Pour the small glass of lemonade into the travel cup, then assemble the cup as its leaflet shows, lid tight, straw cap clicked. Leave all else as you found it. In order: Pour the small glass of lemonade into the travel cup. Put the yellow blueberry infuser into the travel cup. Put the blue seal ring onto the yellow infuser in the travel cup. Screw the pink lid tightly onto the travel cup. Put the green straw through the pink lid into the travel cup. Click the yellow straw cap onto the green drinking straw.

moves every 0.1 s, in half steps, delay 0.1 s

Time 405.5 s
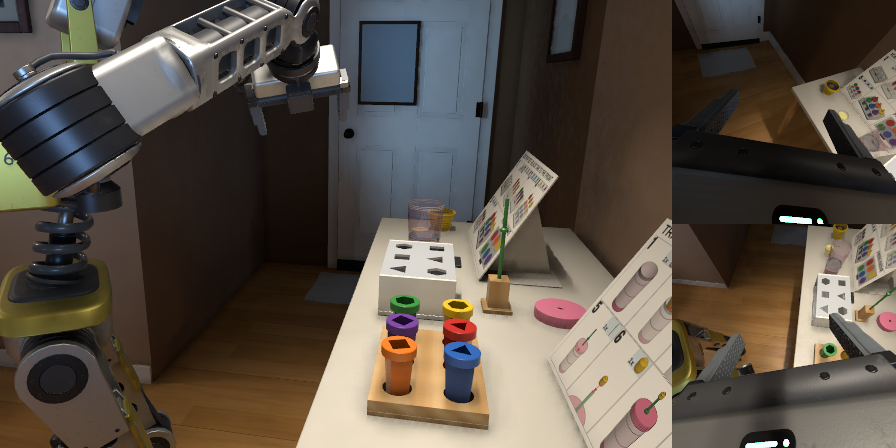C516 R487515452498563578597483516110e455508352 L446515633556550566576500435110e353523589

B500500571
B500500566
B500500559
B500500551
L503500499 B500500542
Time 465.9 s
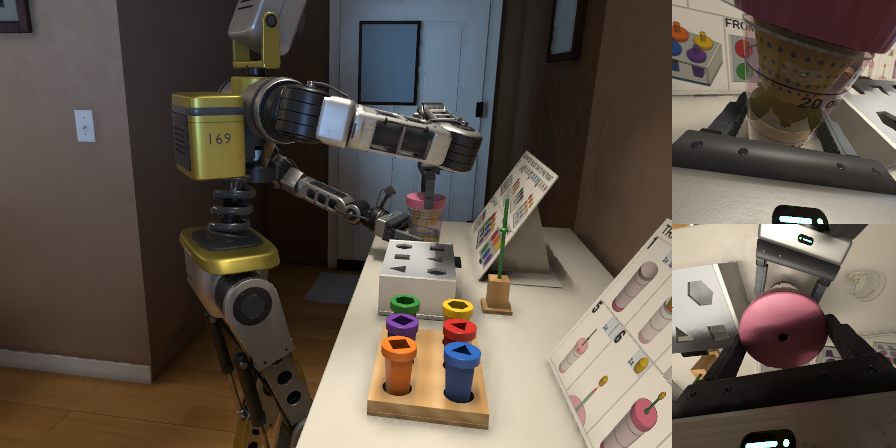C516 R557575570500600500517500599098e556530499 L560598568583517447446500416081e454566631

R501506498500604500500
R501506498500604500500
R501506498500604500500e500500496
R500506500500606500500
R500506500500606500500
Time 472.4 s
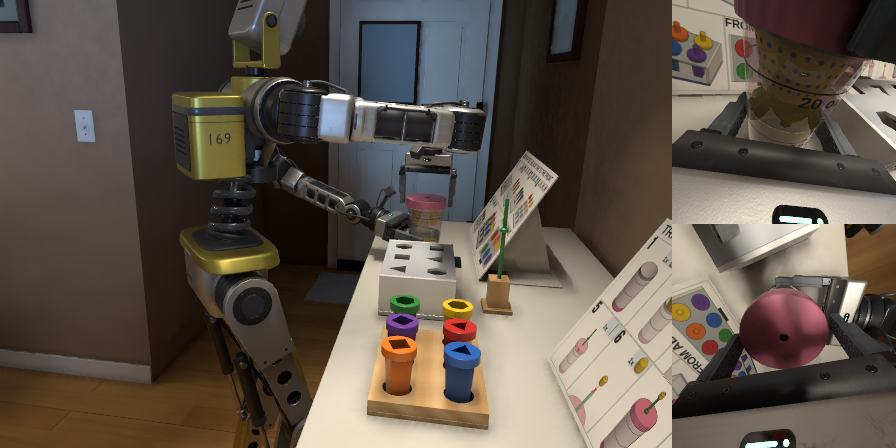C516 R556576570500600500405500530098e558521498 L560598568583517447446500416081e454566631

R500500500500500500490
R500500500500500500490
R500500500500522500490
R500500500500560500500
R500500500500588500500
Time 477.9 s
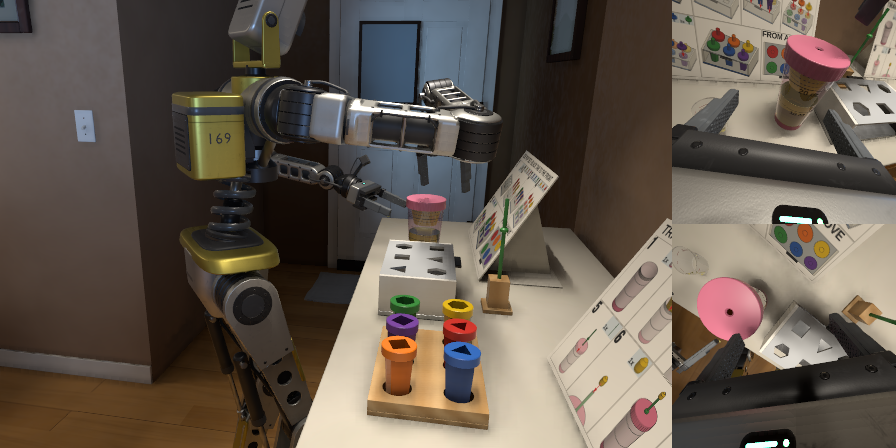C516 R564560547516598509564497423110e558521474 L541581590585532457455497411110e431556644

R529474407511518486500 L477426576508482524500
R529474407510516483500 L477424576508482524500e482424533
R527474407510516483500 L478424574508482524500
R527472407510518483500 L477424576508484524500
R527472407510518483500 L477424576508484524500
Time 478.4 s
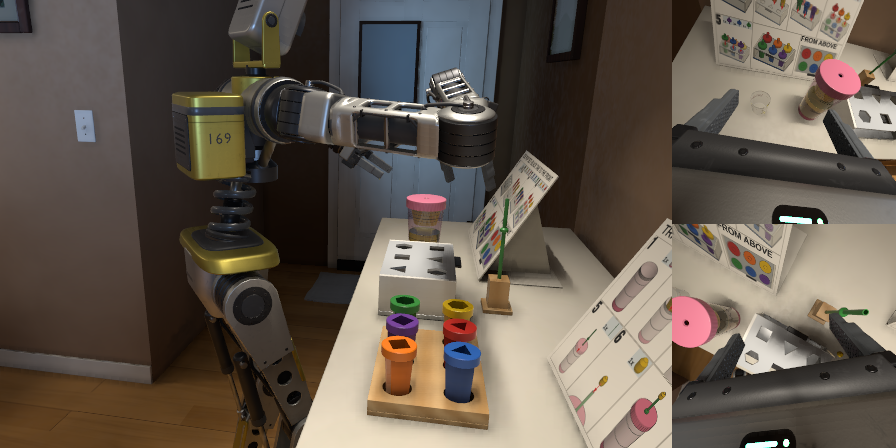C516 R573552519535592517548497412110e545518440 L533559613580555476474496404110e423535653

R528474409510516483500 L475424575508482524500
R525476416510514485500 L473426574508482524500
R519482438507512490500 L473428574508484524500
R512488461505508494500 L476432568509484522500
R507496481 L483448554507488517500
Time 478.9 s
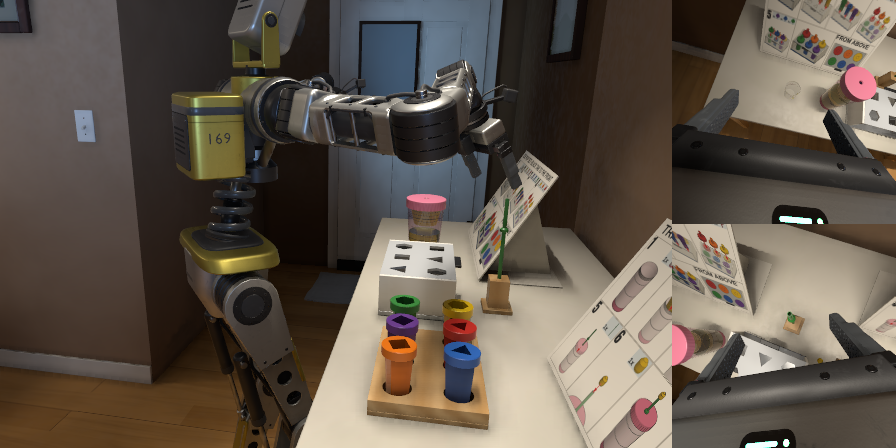C516 R579546500548586519537500407110e528514423 L525539632568573493490499400110e423524656

L490466535504492511500
L497484516501496507500
hold
R500500500
hold
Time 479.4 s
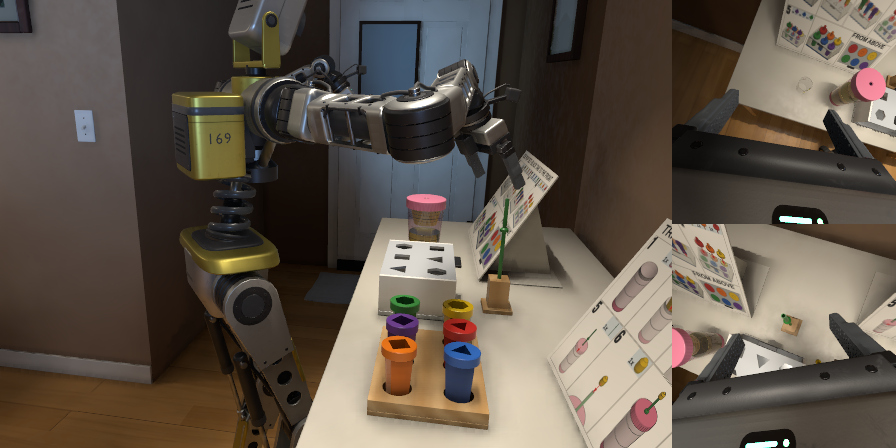C516 R579546499548586519537500407110e527514423 L524534637564577496494500400110e425522656

L500500500
hold
R502504501500500500460
R505514503500500500460
R511530505500500500460
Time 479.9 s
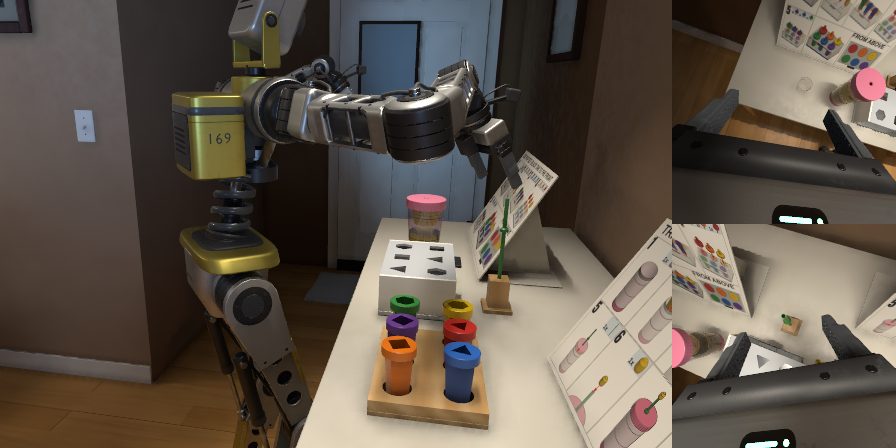C516 R580547500548586519537500407070e527514423 L524534637564577496494500400110e425522656

R517546506500500500480
R519556507
R519558507
R519550507
R517540506
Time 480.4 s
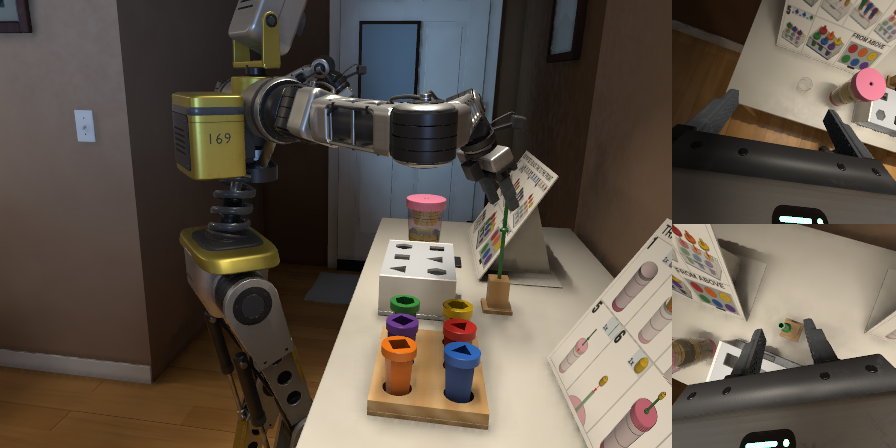C516 R585561502548586519537500407050e530516425 L524534637564577496494500400110e425522656

R511530505
R507518503
R504508502
hold
R500500500
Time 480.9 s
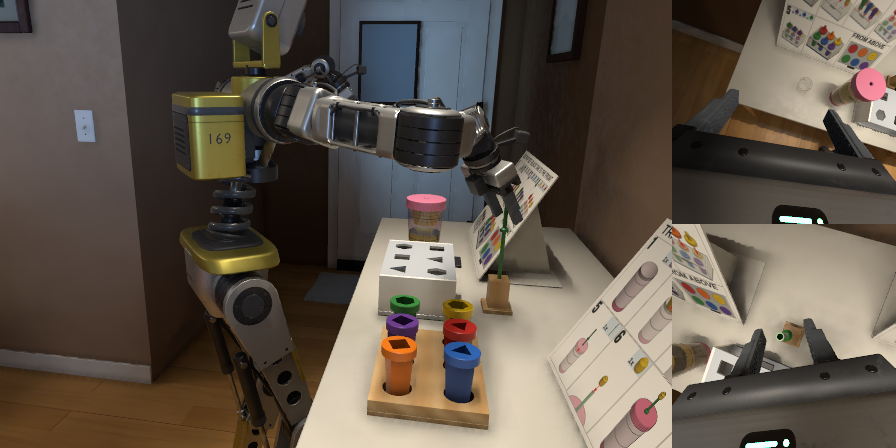C516 R587566502548586519537500407050e531517426 L524534637564577496494500400110e425522656

hold
hold
R500500500500500500460
R500500500500500500460
R500500500500500500460
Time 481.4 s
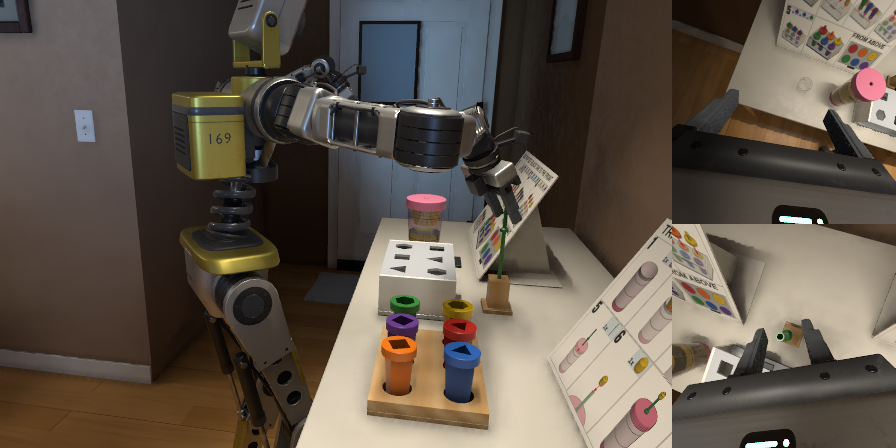C516 R587566502548586519537500407029e531518426 L524534637564577496494500400110e425522656

R500500500500500500486
hold
hold
R500498500
R500492500
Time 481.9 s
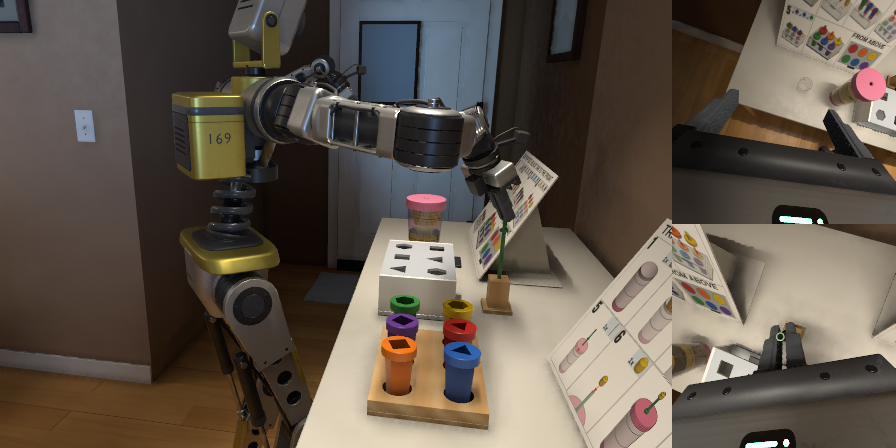C516 R587566502548586519537500407007e531518426 L524534637564577496494500400110e425522656

R500480500
R500464500
R500452500
R500444500
R500442500
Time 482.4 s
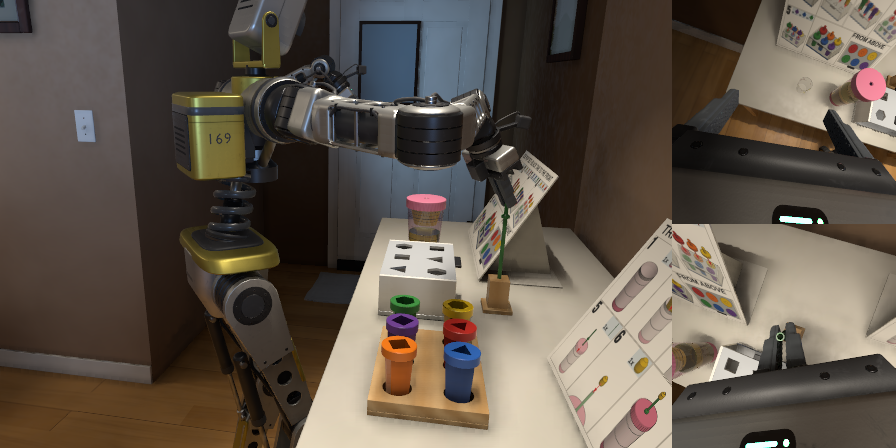C516 R587557502548586519537500407007e531517426 L524534637564577496494500400110e425522656

R500444500
R500454500
R500468500
R500482500
R500494500
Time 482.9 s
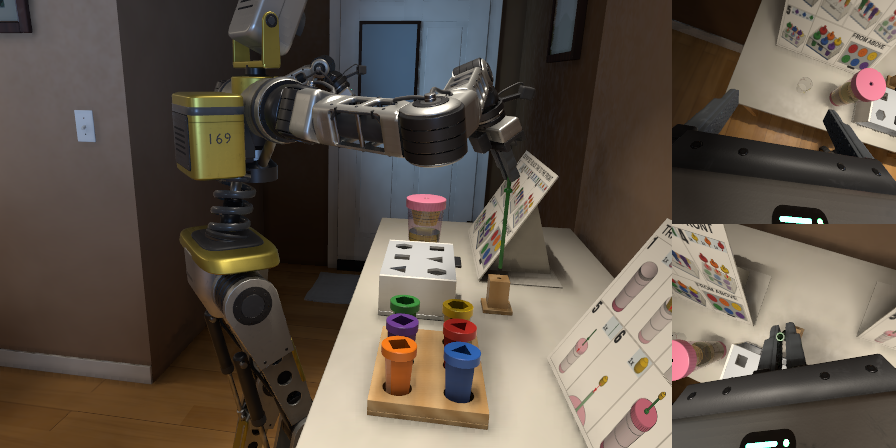C516 R586545502548586519537500407007e533515427 L524534637564577496494500400110e425522656

hold
hold
R494494513500496500500
R484486528500492500500
R474474550501484498500
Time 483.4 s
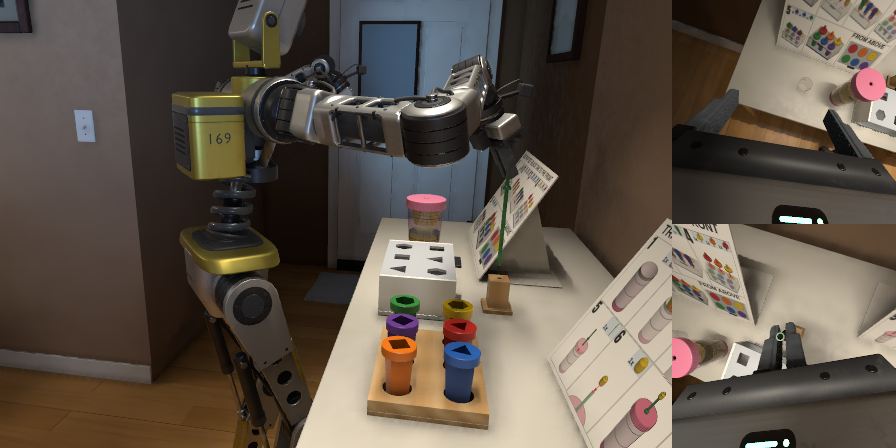C516 R586544504547586520539500408007e533515428 L524534637564577496494500400110e425522656

R463464569500478500500e537494533 Le500502500
R456458579500474500500
R454454582500472500500
R454452582500470500500
R454450582500470500500
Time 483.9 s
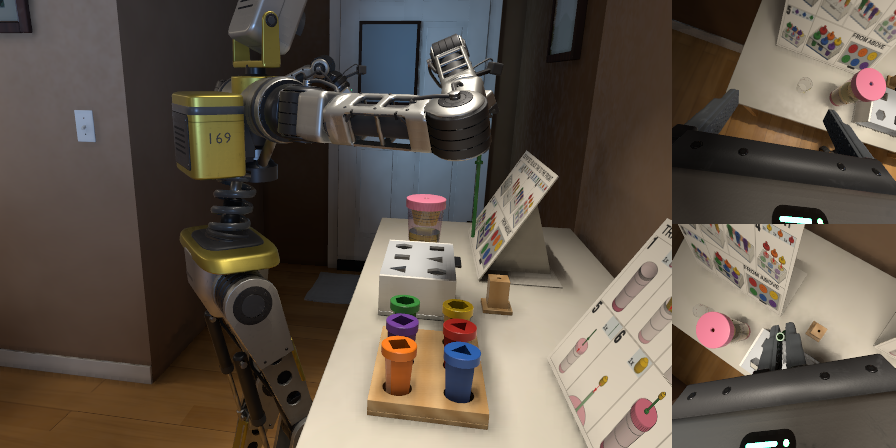C516 R574533523542585530559500419007e544514438 L524534637564577496494500400110e425522656

R453452584500470500500
R454454582500472500500e539476572
R454458582500472500500e532470576 Le497494501
R453464584502472501500
R451478583502472501500
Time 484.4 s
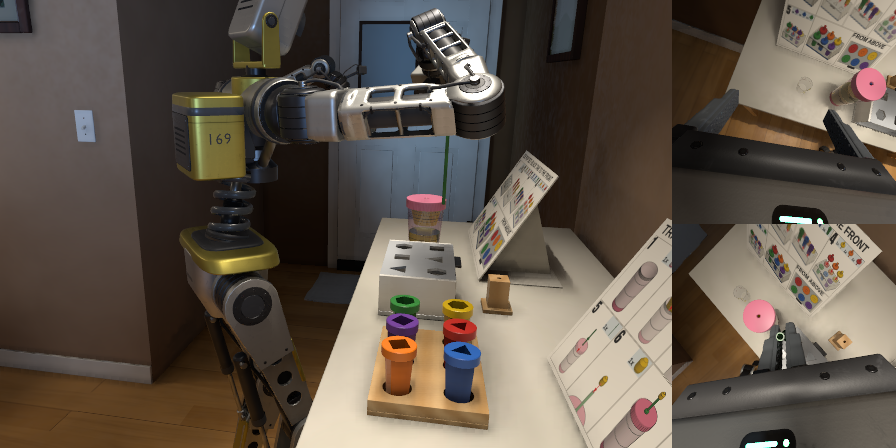C516 R560520548531586541580500440007e556507463 L524534637564577496494500400110e425522656

R455494576500474500500
R466504557500480500500
R480508537502488501500
R491508518502494501500 L500500500
R497504505
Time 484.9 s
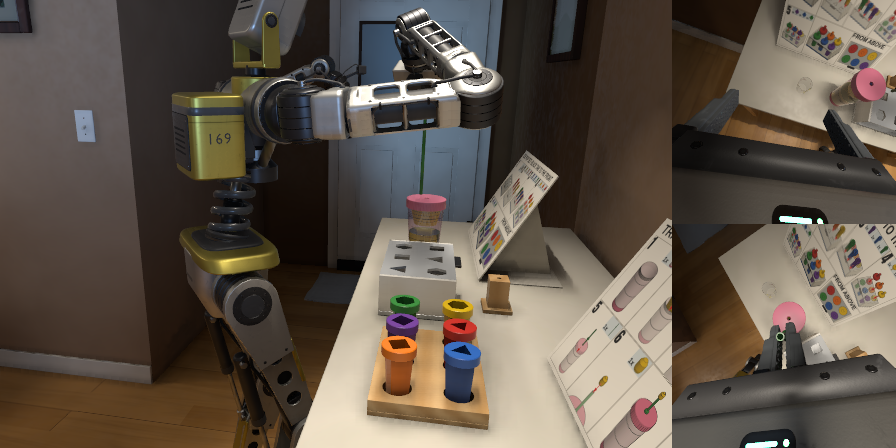C516 R551520561524586546588500453007e558506475 L524534637564577496494500400110e425522656

hold
hold
R504500506
R510502516
R518504531
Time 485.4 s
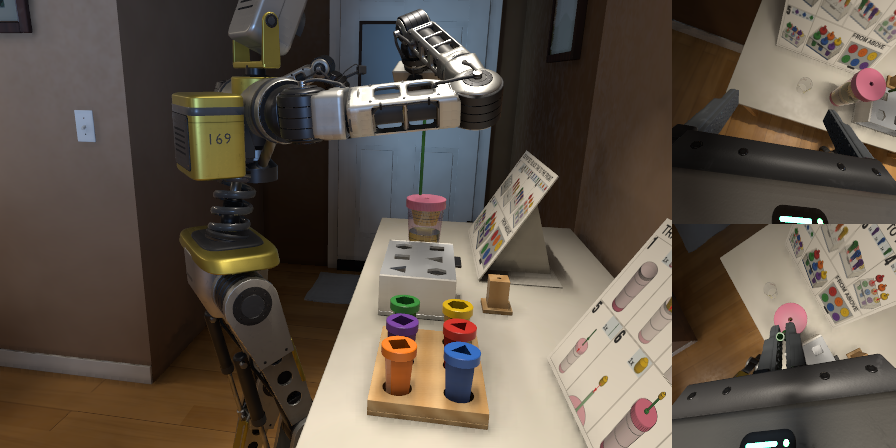C516 R552520563524586546588500453007e559506477 L524534637564577496494500400110e425522656

R525506541
R522510537
R516514527
R508516515
R504520506
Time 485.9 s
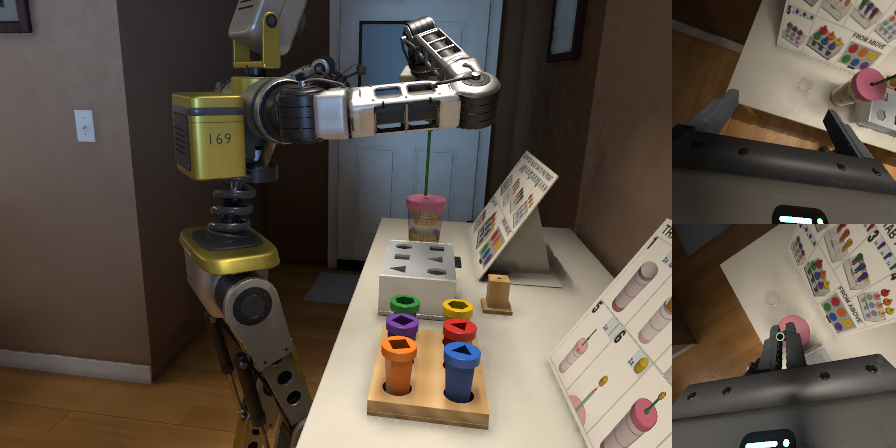C516 R557523571524586546588500453007e559508483 L524534637564577496494500400110e425522656

R502528501
R501536498
R500550500
R500566500
R500574500
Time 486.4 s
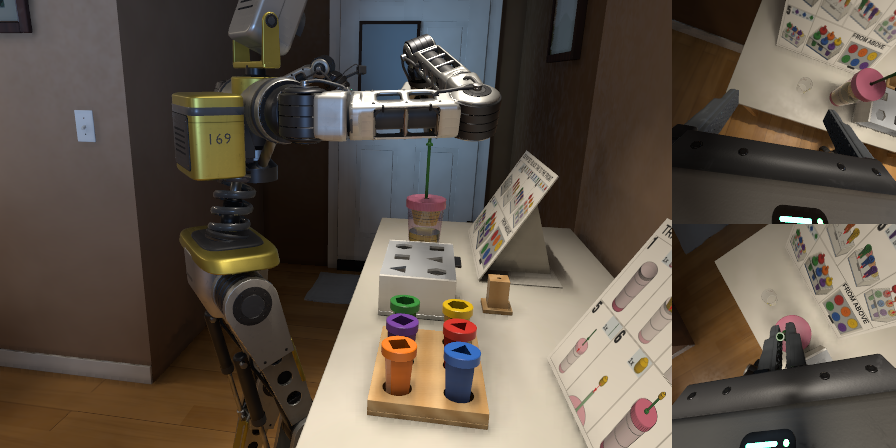C516 R557533571524586546588500453007e559512481 L524534637564577496494500400110e425522656

R500578500
R498580499
R498580499
R500574500
R500564500
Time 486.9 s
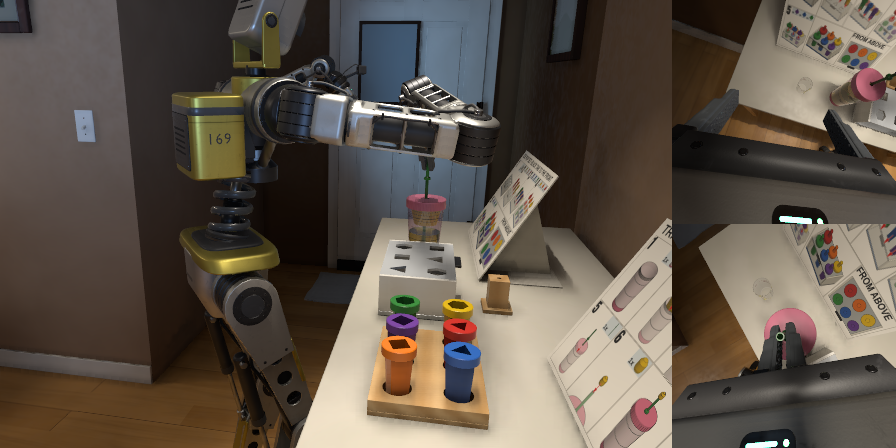C516 R557557571524586546588500453007e558525477 L524534637564577496494500400110e425522656

R500548500e496516494
R500532500
R500518500
R500510500
R500504500
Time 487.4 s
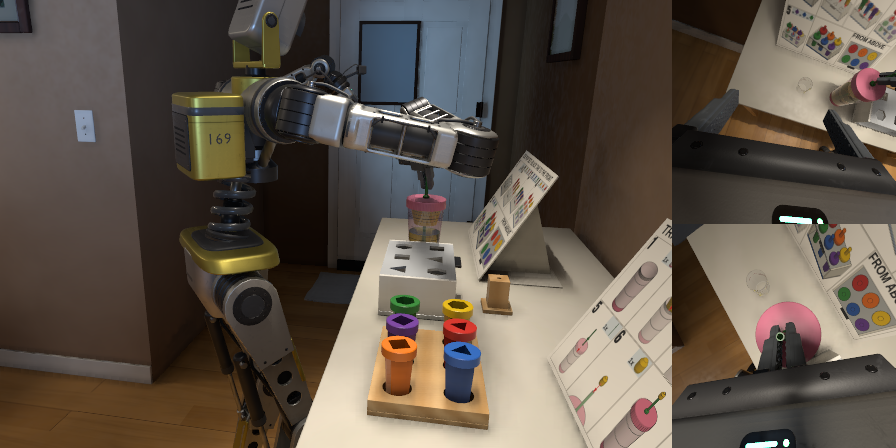C516 R557565571524586546588500453007e558528476 L524534637564577496494500400110e425522656

hold
hold
R500502500500500500540
R500502500500500500540
R500500500500500500537
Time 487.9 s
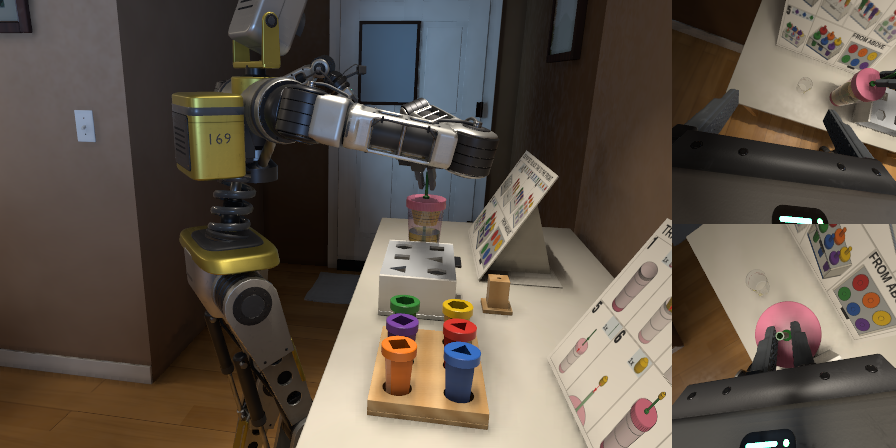C516 R557565571524586546588500453033e558528476 L524534637564577496494500400110e425522656

hold
hold
hold
R501496498
R498488495
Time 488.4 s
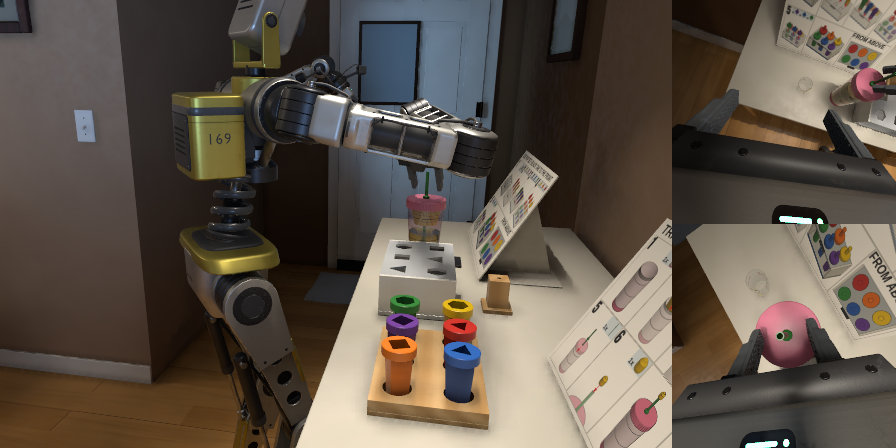C516 R557565571524586546588500453055e558529476 L524534637564577496494500400110e425522656

R494474490
R492456485
R490444480
R487438476
R491444463497498501500
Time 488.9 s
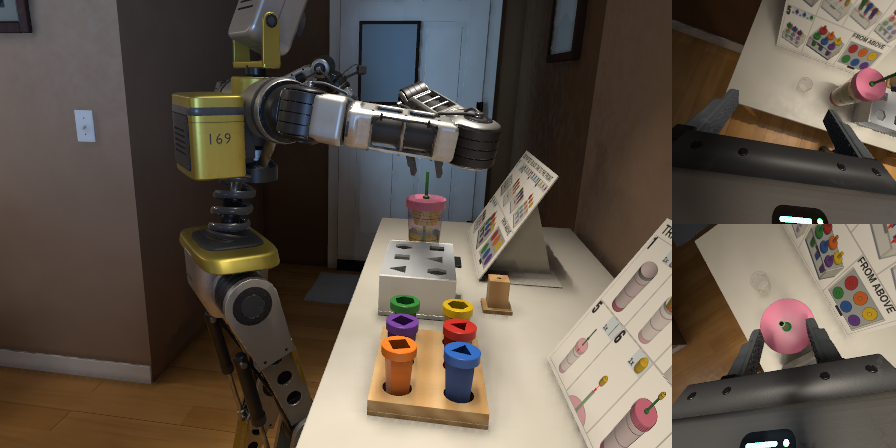C516 R555553567524585546588500453055e558523473 L524534637564577496494500400110e425522656

R496456445492496503500
R499476424489494504500
R500498407488494506500
R502518399486492506500
R503530397484492506500
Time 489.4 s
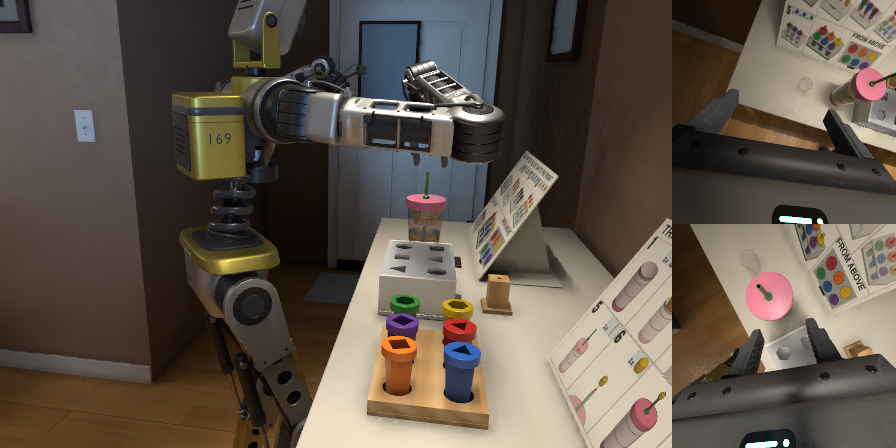C516 R555548545519590539591499458055e553519455 L524534637564577496494500400110e425522656

R503538397484492506500
R505544398484492506500
R504550400483492507500
R502552403483492507500
R503554406484492506500
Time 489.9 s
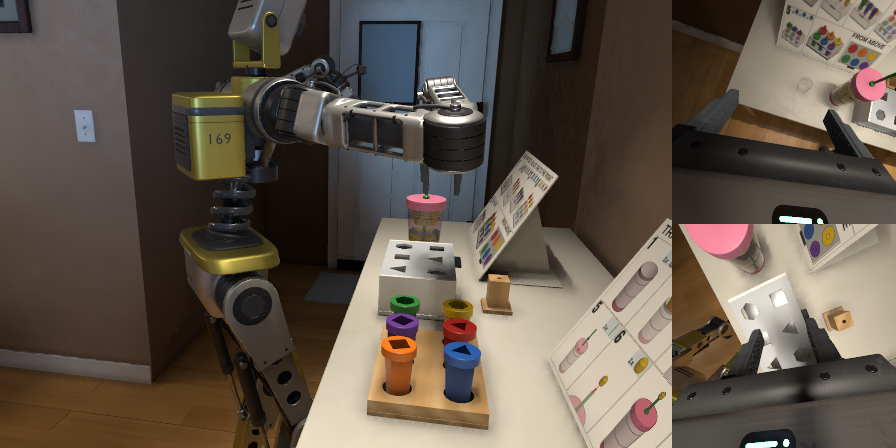C516 R556560518511596526594498466055e538519433 L524534637564577496494500400110e425522656

R503556406484492506500
R503560406484492506500
R504562409484492506500
R504566413484492506500
R502570417484492506500
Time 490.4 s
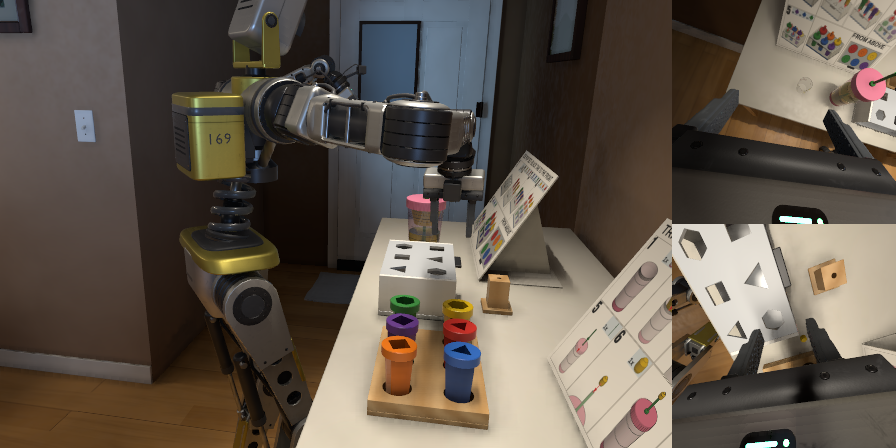C516 R558575495506599514596498473055e526515422 L524534637564577496494500400110e425522656

R503572419485492504500
R502574426487492505500
R502566441487492505500
R501548461489494504500
R501528479
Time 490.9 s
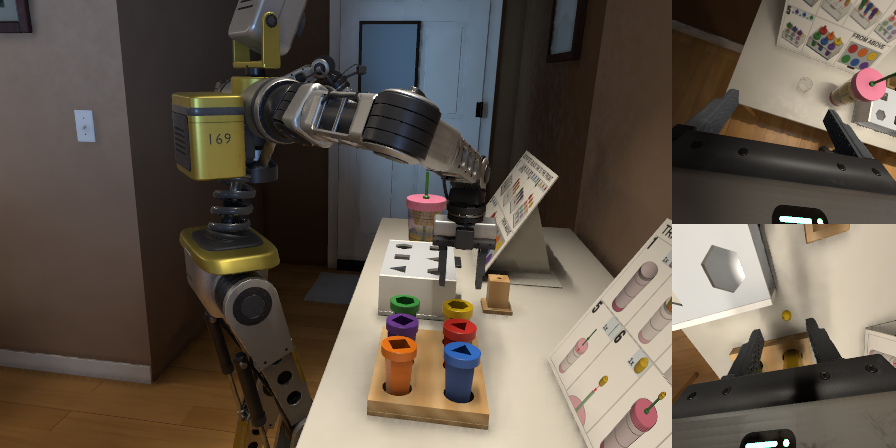C516 R559594476501600501598500480055e521513419 L524534637564577496494500400110e425522656

hold
hold
hold
hold
R500508500
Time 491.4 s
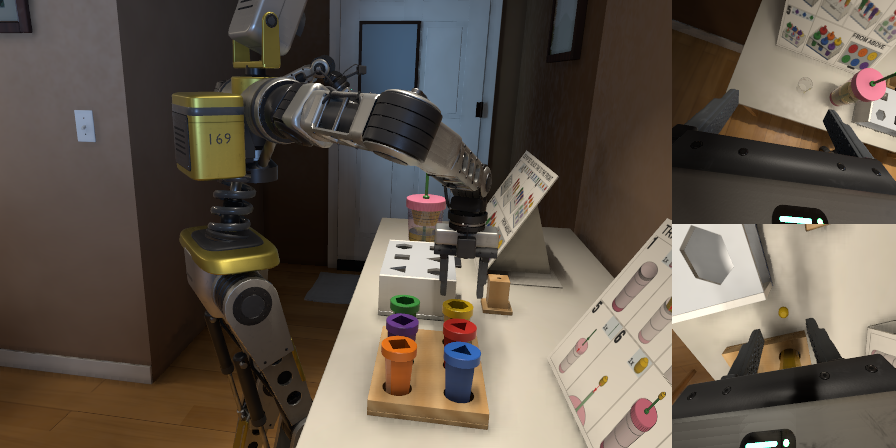C516 R559596474500600500598500481055e521513419 L524534637564577496494500400110e425522656

R498520499
R498538499
R498550499
R500552500
R500550500
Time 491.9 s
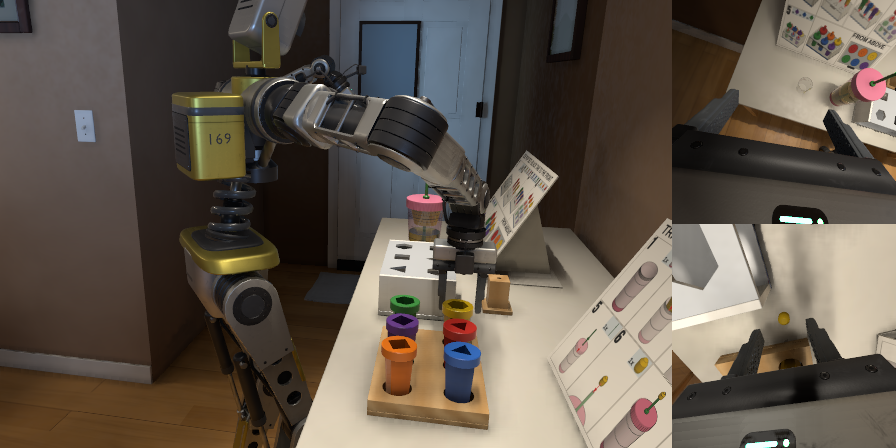C516 R558605474500600500598500481055e523516420 L524534637564577496494500400110e425522656

R500544500
R500534500
R500522500
R501512498
R500506500
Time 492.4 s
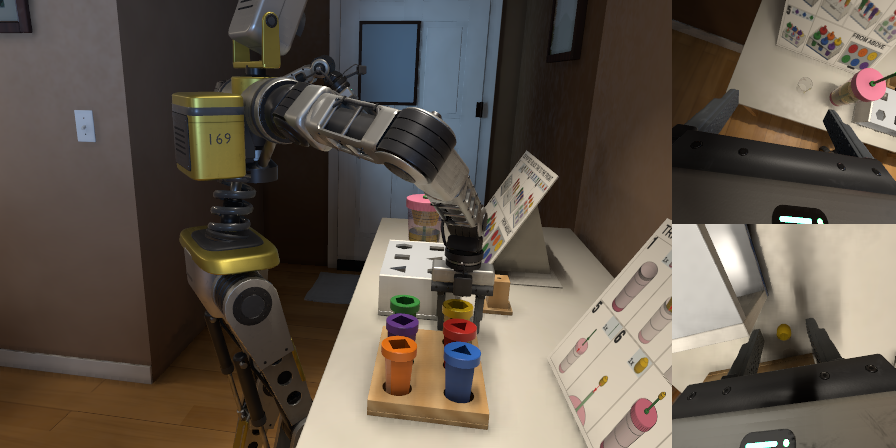C516 R559615474500600500598500481055e526520423 L524534637564577496494500400110e425522656

hold
hold
hold
R498500499500500500460
R500500500500500500460
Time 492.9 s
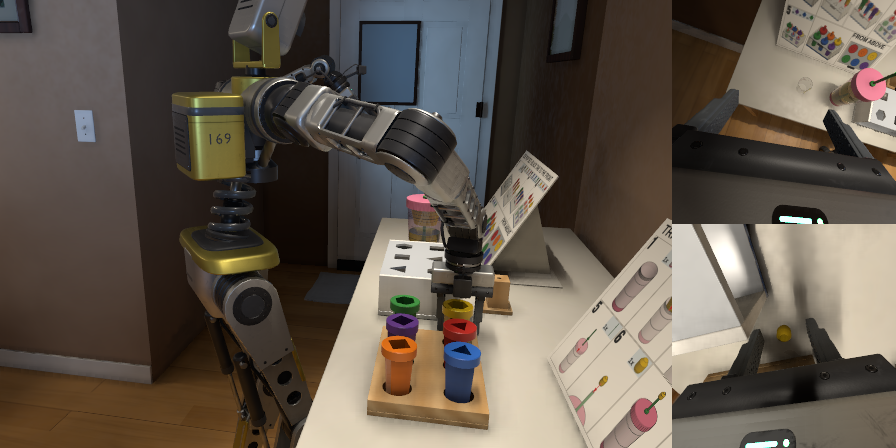C516 R558615474500600500598500481035e526520423 L524534637564577496494500400110e425522656

R500500500500500500465
hold
hold
hold
R500494500
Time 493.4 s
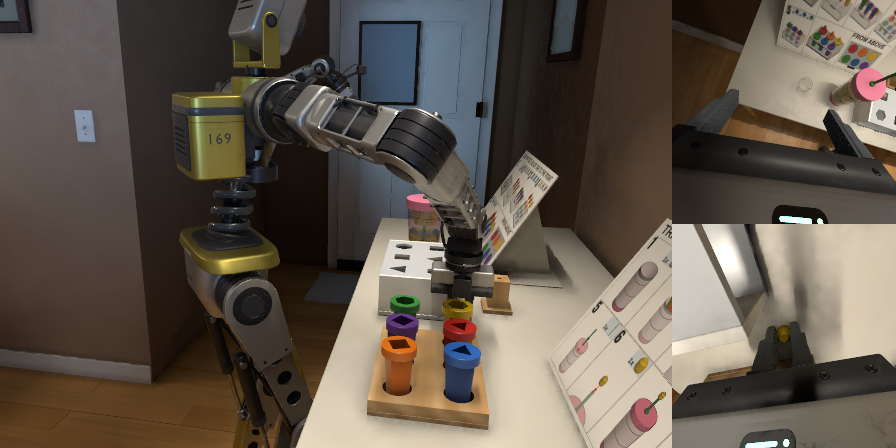C516 R558615474500600500598500481017e526520423 L524534637564577496494500400110e425522656

R500482500
R500462500
R500440500
R500438500
R500452500
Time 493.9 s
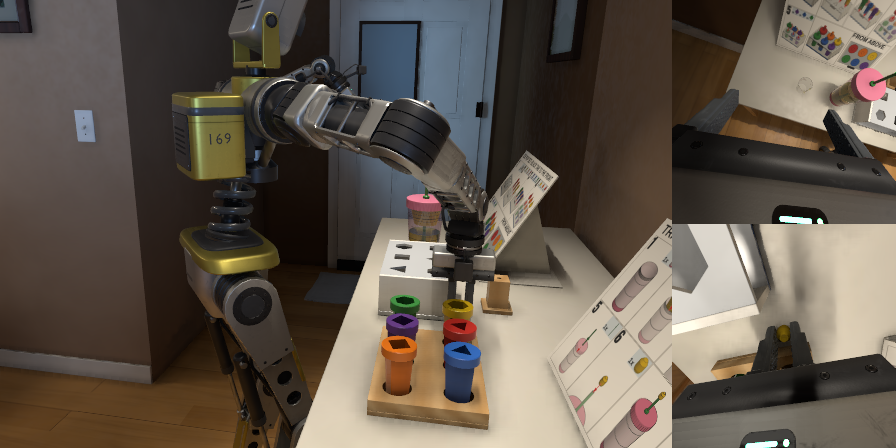C516 R558604474501600500598499481017e523515420 L524534637564577496494500400110e425522656

R500472500
R500488500
hold
hold
hold
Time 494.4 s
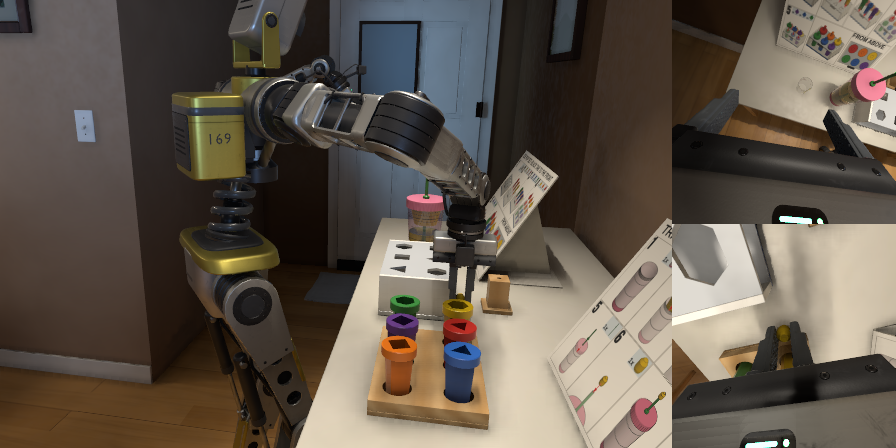C516 R558600474500600500598500481017e522514420 L524534637564577496494500400110e425522656

R499486506
R500468513
R500442527
R499424539
R498418550
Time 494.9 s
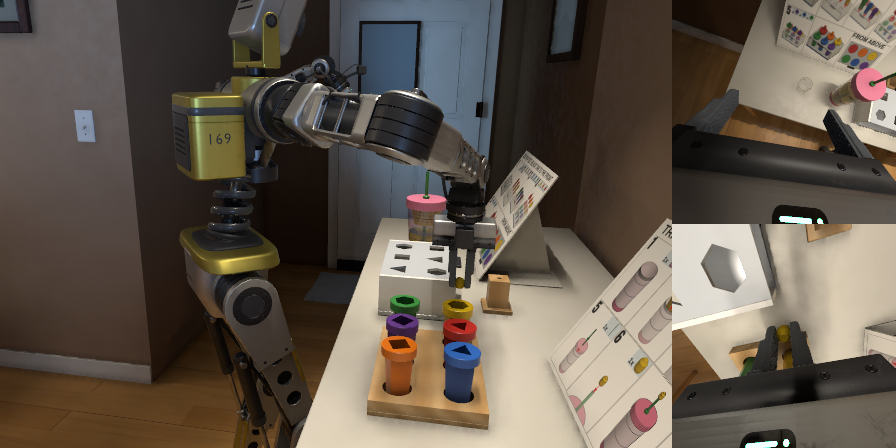C516 R558588480501600500598499481017e522514420 L524534637564577496494500400110e425522656

R498422559499502502500
R499432571
R499440577e563520544
R500448584e568514553
R499456590500502500500e574514569
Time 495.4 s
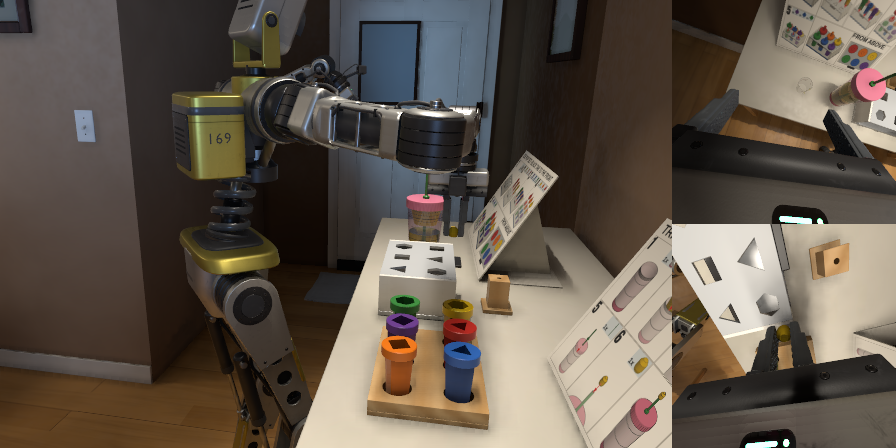C516 R558571496500600500598500480017e532518427 L524534637564577496494500400110e425522656

R497464594
R498468597
R498472601
R497474603
R499476604e546492602
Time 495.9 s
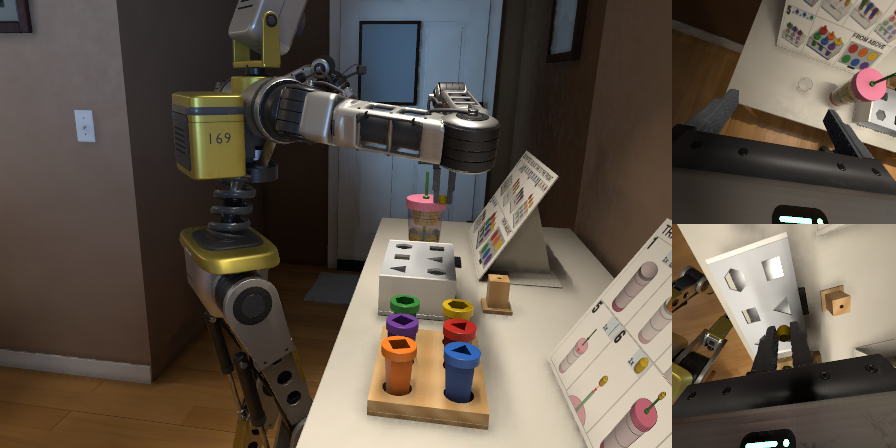C516 R556561525500600499598500479017e553522455 L524534637564577496494500400110e425522656

R498476601e536472595
R498474601501502498500e528464593
R499472599e519460594
R498470592e509462591
R498468583
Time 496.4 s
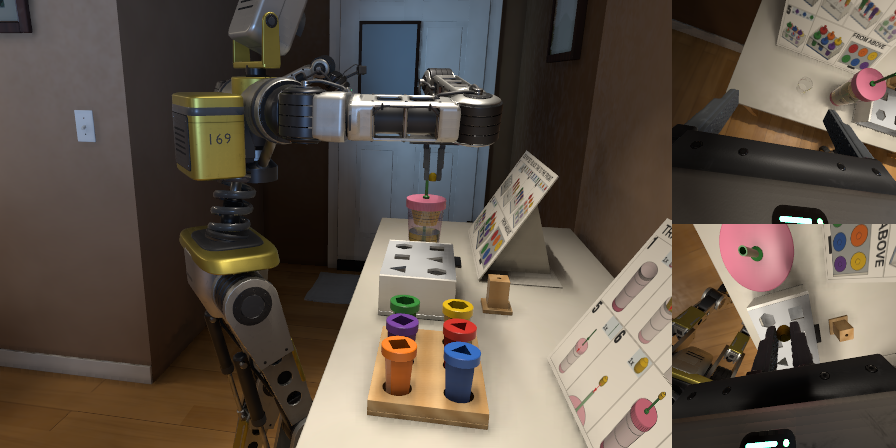C516 R555554550500600499598500478017e559515477 L524534637564577496494500400110e425522656

R498476564
R500482542
R499492520
hold
hold
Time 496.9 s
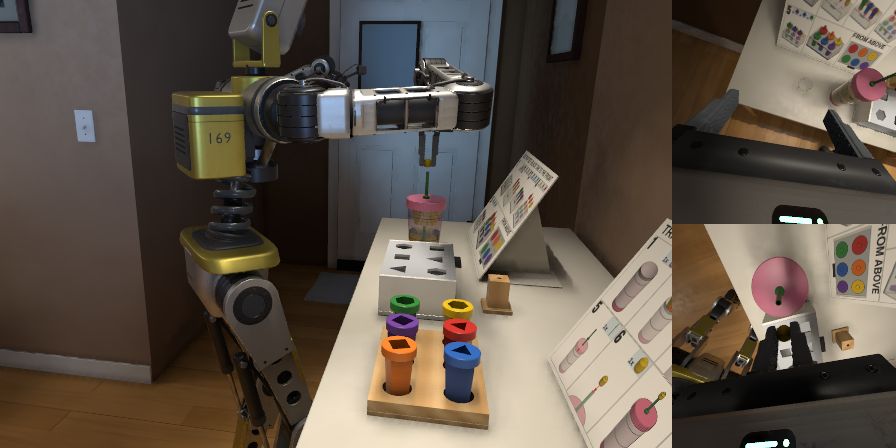C516 R555550563500600500598499478017e559510492 L524534637564577496494500400110e425521656

hold
hold
R503502504
R504502511
R504504520
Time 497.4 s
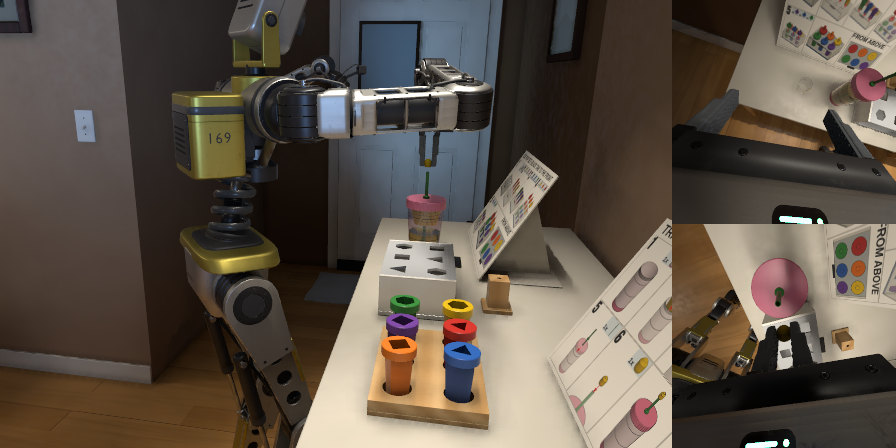C516 R555550563500600500598500478017e559510492 L524534637564577496494500400110e425521656

R505506527
R505508527
R504510524
R503508517
R503504508
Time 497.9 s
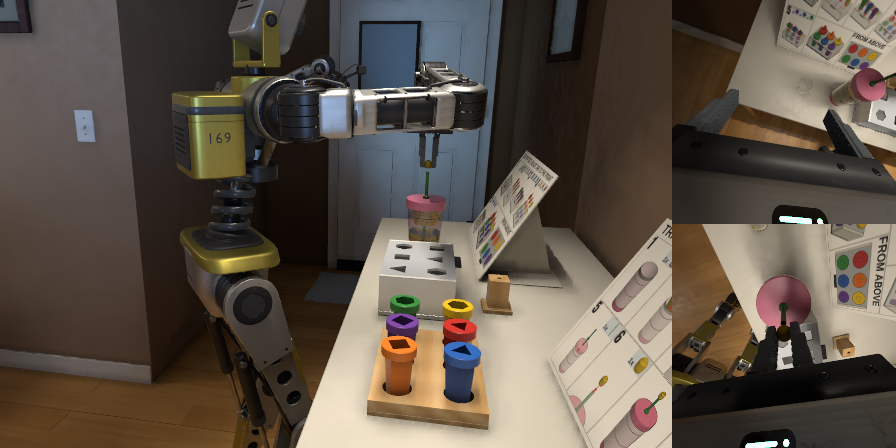C516 R556552570500600500598500478017e558510499 L524534637564577496494500400110e425521656

R501502503
hold
hold
hold
R501502498
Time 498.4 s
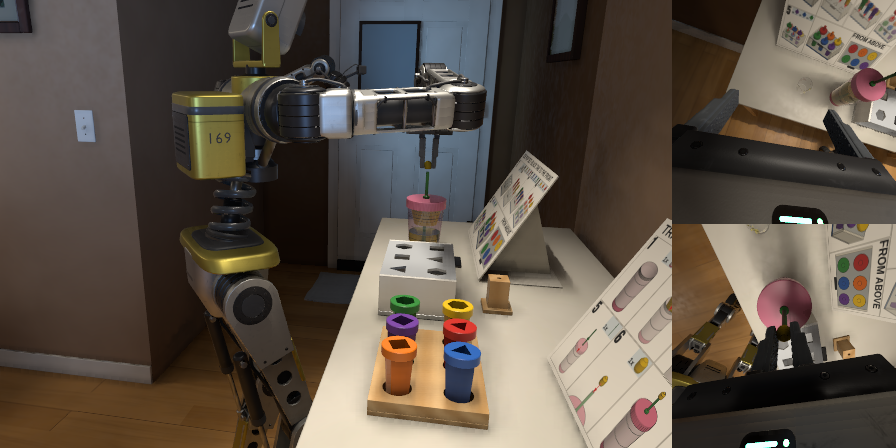C516 R556552570500600500598499478017e558511499 L524534637564577496494500400110e425521656

R501504498
R500508500
R500510500
R500510500
R500510500
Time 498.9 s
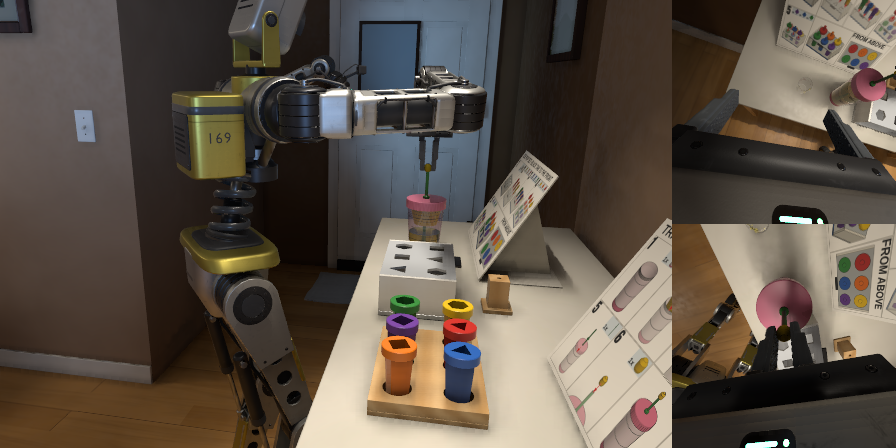C516 R556554570500600500598500478017e558511499 L524534637564577496494500400110e425521656

R500508500
hold
R500502500
hold
hold
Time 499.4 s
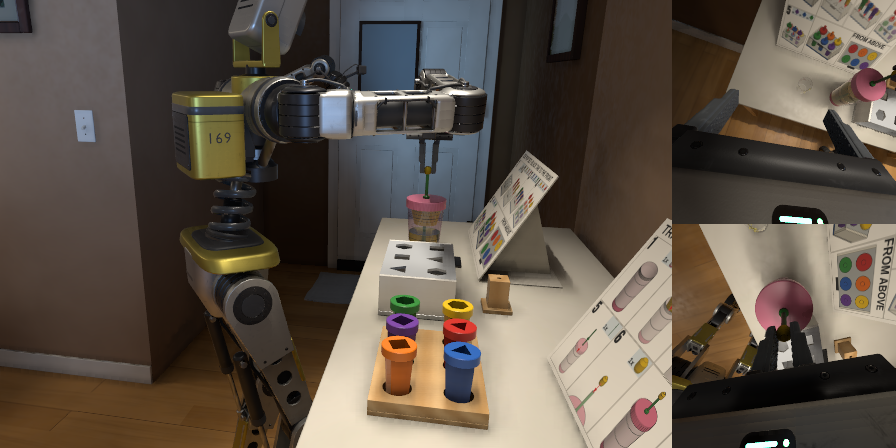C516 R556556570500600500598499478017e558512499 L524534637564577496494500400110e425521656

hold
R500502500
R500506500
R500510500
R500514500
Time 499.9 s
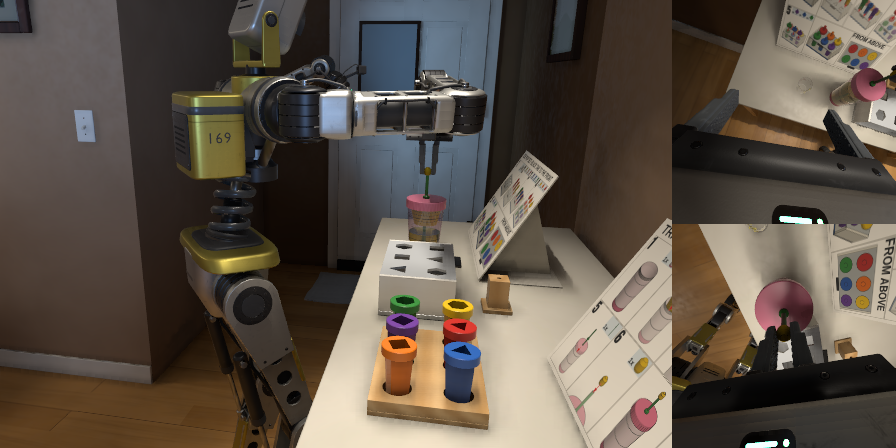C516 R556556570500600500598499478017e558513499 L524534637564577496494500400110e425521656

R500518500
R500520500
R500520500
hold
R500516500
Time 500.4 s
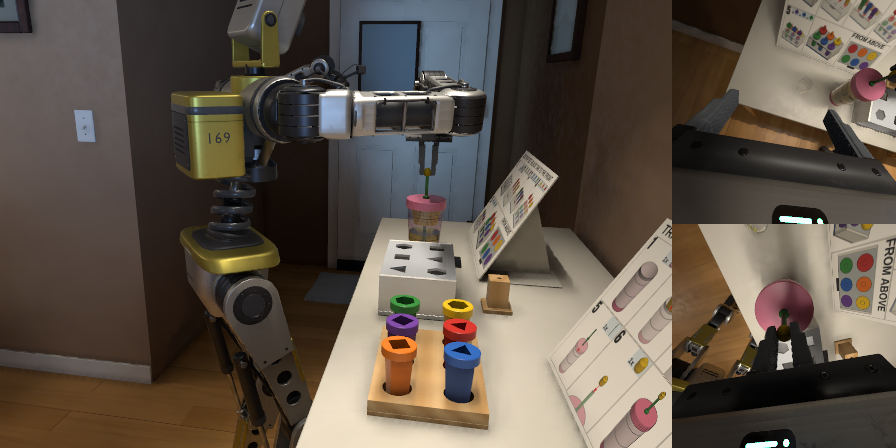C516 R556557570501600500598499478017e558513499 L523534637564577496494500400110e425521656

R500510500
R500502500
R500496500
R500492500
R500490500
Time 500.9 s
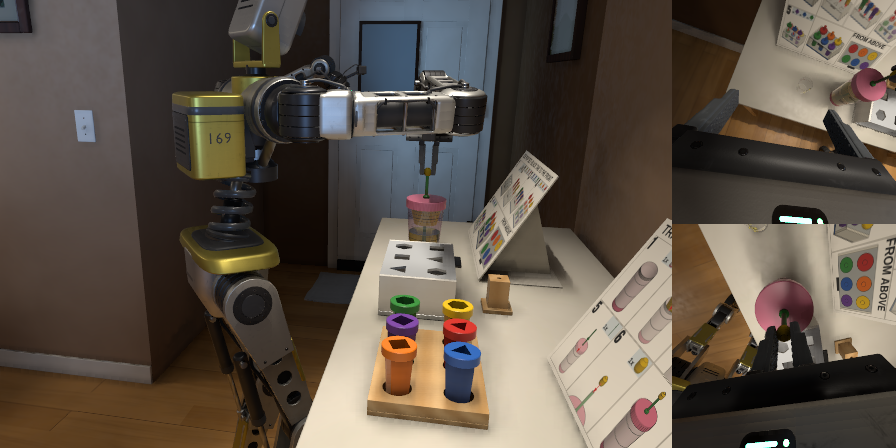C516 R556556570500600500598500478017e558512499 L524534637564577496494500400110e425522656

hold
hold
R500498500
hold
hold
